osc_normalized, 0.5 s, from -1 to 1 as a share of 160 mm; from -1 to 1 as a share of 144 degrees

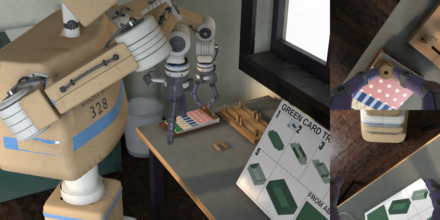R 283 22 313, 0 0 -100, 0 100 0, 126, tips 0 -74 146, 0 74 147. L 233 647 54, 0 0 -100, 98 -19 0, 19, tips 0 19 146, 0 -16 146. Base. Camera 588 -1194 1015, -24 85 -46, 97 26 -2

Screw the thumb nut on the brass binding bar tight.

[0.000, 0.000, 0.000, 0.000, 0.000, 0.000, -1.00, 0.000, 0.000, 0.000, 0.000, 0.000, 0.000, 0.001, 0.008, 0.000, -0.001, 0.000, -0.367, 0.94, 0.000, 0.000, 0.000, 0.000, 0.000, 0.000, 0.000, 0.000, 0.000]
